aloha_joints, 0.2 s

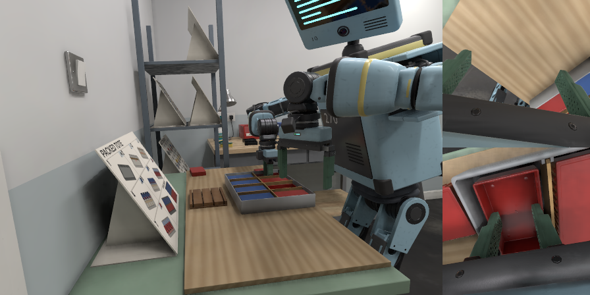R joints 87 35 -96 123 -110 85 -93, 333 -117 39, 0 0 -100, -5 100 0, 40. L joints 89 72 -73 124 -92 95 -96, 370 337 165, 0 -1 -100, 54 -84 1, 110. Torso joints 490. Base. Camera 610 909 344, -8 -98 -16, -99 9 -5
[1.560, 1.254, -1.274, 2.168, -1.605, 1.652, -1.672, 1.00, 1.523, 0.619, -1.671, 2.151, -1.920, 1.483, -1.629, 0.36, 0.490, 0.000, 0.000, 0.000]

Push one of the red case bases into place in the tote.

[1.560, 1.253, -1.274, 2.168, -1.605, 1.652, -1.672, 1.00, 1.521, 0.619, -1.672, 2.150, -1.922, 1.482, -1.630, 0.41, 0.490, 0.000, 0.000, 0.000]
